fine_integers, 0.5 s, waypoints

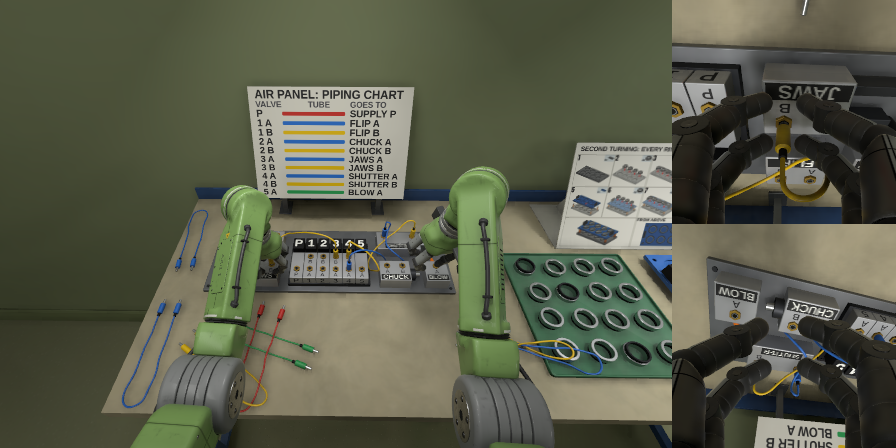R 571 -205 166, 27 7 -96, -26 97 0, 21, tips 18 -18 147, 18 18 147, -18 18 147, -18 -19 147. L 620 169 77, 22 1 -98, 0 100 1, 17, tips 18 16 147, 18 -17 147, -18 -16 147, -18 17 147. Base. Head 0 46. Camera 116 0 743, 70 0 -72, 0 -100 0
57140,-20529,16633,-3752,28371,529,2089,1815,-1841,14663,1842,1848,14680,-1842,1811,14666,-1842,-1857,14654,61954,16911,7741,-57,29180,88,1689,1839,1630,14671,1842,-1660,14666,-1842,-1630,14681,-1842,1694,14680,0,0,0,5,7979

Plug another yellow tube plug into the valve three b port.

57071,-20558,16694,-3753,28370,530,2093,1816,-1864,14671,1842,1881,14690,-1842,1844,14676,-1842,-1890,14664,62157,16891,7789,-54,29168,82,628,1839,1130,14671,1842,-1160,14666,-1842,-1030,14681,-1842,1045,14683,-40,1,1,5,7986
